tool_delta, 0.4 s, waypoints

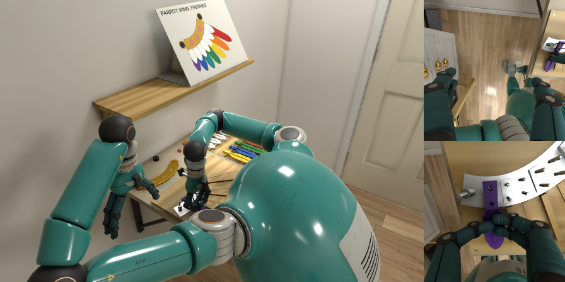R -63 745 756, -1 100 -2, 61 2 79, 0, tips 0 -9 130, 12 6 130, -12 6 131. L -203 539 530, 0 100 0, 58 0 82, 126, tips 0 75 145, 12 -74 147, -12 -74 147. Base. Camera 774, -1 53 85, 100 2 0

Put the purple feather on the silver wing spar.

R502500513t500507495i500494497m500494497 L500500500 B500500500
